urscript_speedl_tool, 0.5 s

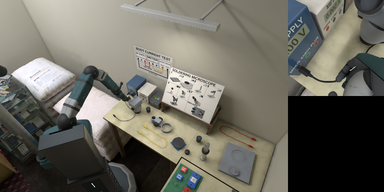R -318 1268 1215, -30 69 66, 65 66 -38, 14, tips 17 27 106, 17 67 108, 7 44 74. Base. Camera 2156, -7 72 69, 100 9 0

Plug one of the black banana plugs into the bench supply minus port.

speedl(in_tool([0.052, 0.021, 0.052, -0.04, 0.01, 0.17]), a=5)
rq_move(218)
set_thumb([0.000, 0.000, 0.000])
set_index([0.000, 0.000, 0.000])
set_middle([0.000, 0.000, 0.000])
set_base([0.000, 0.000, 0.000])
